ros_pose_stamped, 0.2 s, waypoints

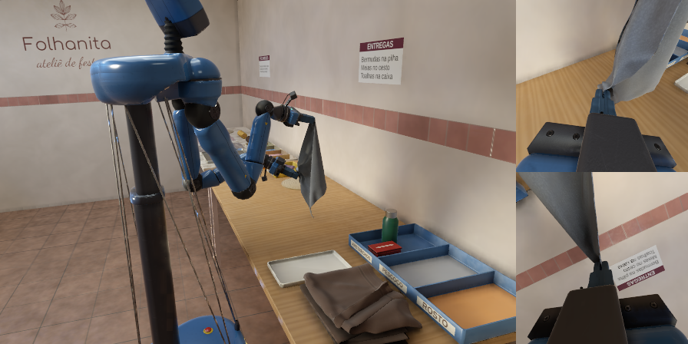R 575 12 497, 96 11 -26, -4 96 26, 2. L 563 144 215, 77 -47 -42, -59 -78 -21, 2. Base. Camera -116 -1397 720, 29 92 -28, 95 -31 -4
right_pose: {position: {x: 0.5750, y: 0.0123, z: 0.4974}, orientation: {x: 0.061, y: 0.792, z: 0.118, w: 0.595}}
right_gripper: {position: 0.0018}
left_pose: {position: {x: 0.5626, y: 0.1444, z: 0.2152}, orientation: {x: 0.779, y: -0.323, z: 0.531, w: 0.084}}
left_gripper: {position: 0.0019}
base: {forward: 0.0000, left: 0.0000, turn_left: 0.000}

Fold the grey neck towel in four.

right_pose: {position: {x: 0.5802, y: 0.0211, z: 0.5043}, orientation: {x: 0.010, y: 0.787, z: 0.090, w: 0.611}}
right_gripper: {position: 0.0003}
left_pose: {position: {x: 0.5642, y: 0.1273, z: 0.2122}, orientation: {x: 0.779, y: -0.295, z: 0.538, w: 0.125}}
left_gripper: {position: 0.0000}
base: {forward: 0.0000, left: -0.0001, turn_left: 0.000}
